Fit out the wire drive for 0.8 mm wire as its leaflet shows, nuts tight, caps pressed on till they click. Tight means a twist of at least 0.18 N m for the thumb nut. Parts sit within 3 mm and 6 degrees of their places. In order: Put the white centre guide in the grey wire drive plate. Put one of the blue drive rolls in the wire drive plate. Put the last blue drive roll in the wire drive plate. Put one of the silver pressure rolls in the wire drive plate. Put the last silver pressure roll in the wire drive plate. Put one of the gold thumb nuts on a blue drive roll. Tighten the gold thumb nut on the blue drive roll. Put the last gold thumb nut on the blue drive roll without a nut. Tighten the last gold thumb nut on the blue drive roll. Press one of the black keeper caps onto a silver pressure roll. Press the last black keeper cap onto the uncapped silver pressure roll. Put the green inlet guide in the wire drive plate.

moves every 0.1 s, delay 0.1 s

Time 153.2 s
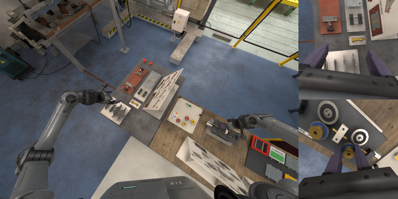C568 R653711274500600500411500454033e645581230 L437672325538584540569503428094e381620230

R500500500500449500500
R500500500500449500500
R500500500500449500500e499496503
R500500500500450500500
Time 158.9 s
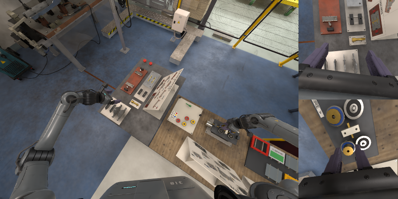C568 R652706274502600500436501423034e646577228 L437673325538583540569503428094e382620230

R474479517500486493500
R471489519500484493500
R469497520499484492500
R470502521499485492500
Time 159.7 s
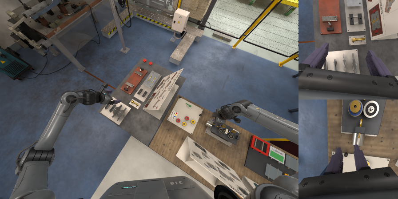C568 R628700291524597504478509403029e641586242 L437672325538584540569503428094e382620230

R477520519496485492500
R481525518496485492500
R488532515496486491500
R494536512496487492500
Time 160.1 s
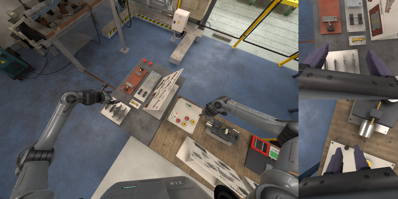C568 R619711299536593505502505400029e630598255 L437672325538584540569503428094e382620230

R500531508497491494500
R505522503499495497500
R505511501500498499500
hold
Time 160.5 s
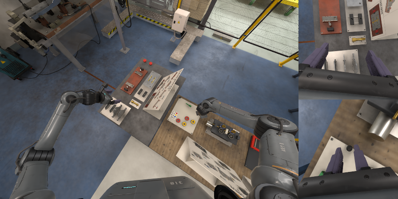C568 R619723302542591506514500401029e623604259 L437672325538584540569503428094e382620230

R500500500
hold
hold
hold
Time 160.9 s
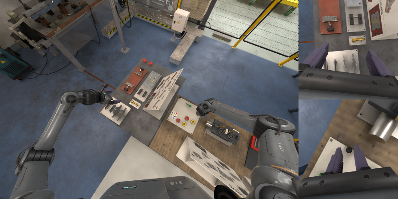C568 R619723302542590506514500401029e623604259 L437672325538584540569503428094e382620230

R502506500
R504511500
R504513500
R504512500
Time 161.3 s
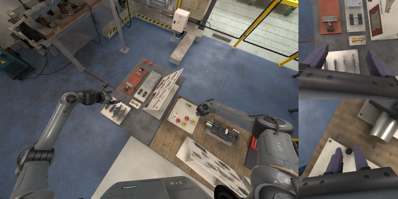C568 R621726302542590506514500401029e622606259 L437672325538584540569503428094e382620230

R503509500
R502506500
R501503501
R500501500
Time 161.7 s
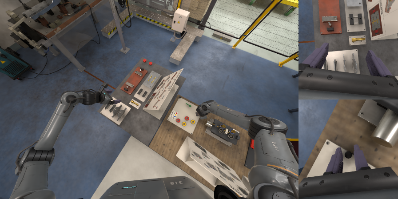C568 R622730302542590506514500401029e621608259 L437672325538584540569503428094e382620230

hold
R500500500500500500470
R500500500
hold
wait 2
